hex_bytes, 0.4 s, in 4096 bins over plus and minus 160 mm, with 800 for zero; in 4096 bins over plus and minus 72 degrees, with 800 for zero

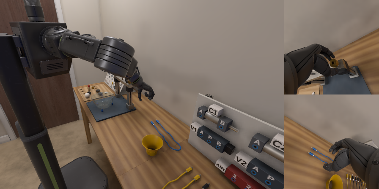R 24 374 714, 0 100 0, 95 0 30, 41, tips 13 12 105, 20 66 105, 5 66 105, -8 33 55, -18 33 50. L -86 359 958, 3 100 -1, -68 1 -73, 33, tips 12 -16 104, 20 -62 106, 5 -61 105, -8 -34 50, -18 -33 46. Base. Camera 590, 1 44 90, 100 -2 0

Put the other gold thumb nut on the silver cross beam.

8008008008008008007D98008008008008008008008008008008008008008008007EA7F377580080080093D8008008008008008008008008008017FD820800800800800800800
